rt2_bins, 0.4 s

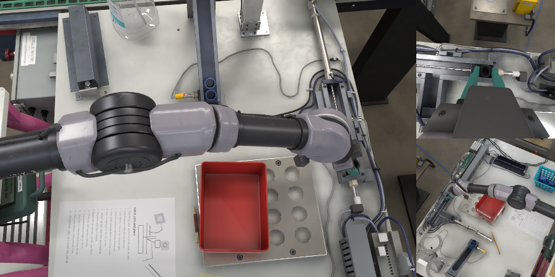R 1133 -48 49, 50 0 -87, 0 -100 0, 29. Camera 757 -337 1037, 4 36 -93, 100 -9 0

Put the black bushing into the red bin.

0 128 128 135 129 128 128 194
